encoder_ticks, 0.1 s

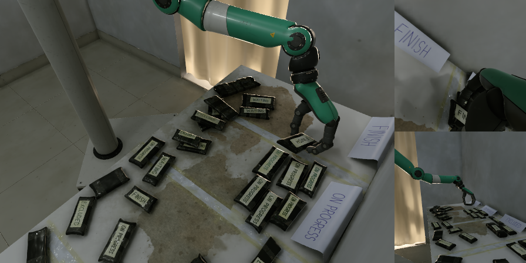R joints 34 40 45 -26 -60 26, 660 -482 62, -23 -7 -97, 55 -83 -7, 45, tips 21 25 153, 29 91 155, 5 90 154. Camera 363 -977 654, 0 69 -73, 100 -6 -6
2439,2506,2558,1755,1370,2339,45,21,25,153,29,91,155,5,90,154

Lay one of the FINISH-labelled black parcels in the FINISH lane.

2433,2509,2553,1752,1370,2346,30,22,38,151,29,84,153,6,86,153
